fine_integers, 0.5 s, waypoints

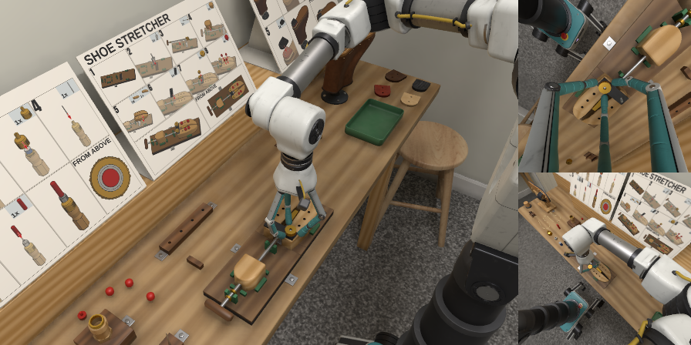R 373 -17 70, 0 0 -100, 99 13 0, 32, tips 0 -22 199, 19 11 199, -19 11 200. Base. Camera 125 551 835, 36 -62 -69, -87 -50 0
37322,-1660,7021,20679,23627,23,3162,0,-2214,19913,1928,1123,19936,-1939,1076,19988,0,0,0

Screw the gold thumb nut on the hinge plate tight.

37309,-1677,7035,13521,28363,51,3213,0,-2203,19899,1960,1135,19945,-1891,1058,19963,-2,1,0
